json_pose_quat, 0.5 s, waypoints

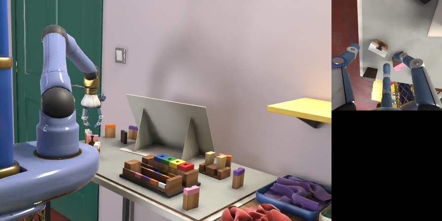R 455 350 118, 1 3 -100, -33 -94 -3, 60, tips 0 -75 147, 23 14 150, -10 6 146. Base. Camera -635 -1109 574, 73 65 -20, 68 -74 6
{"arm": {"position": [0.455, 0.350, 0.118], "rotation": [0.017, -0.986, 0.169, -0.004], "gripper": 0.060, "thumb": [0.000, -0.075, 0.147], "index": [0.023, 0.014, 0.150], "middle": [-0.010, 0.006, 0.146]}, "base": [0.000, 0.000, 0.000]}

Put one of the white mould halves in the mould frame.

{"arm": {"gripper": 0.052, "index": [0.012, 0.007, 0.147]}}
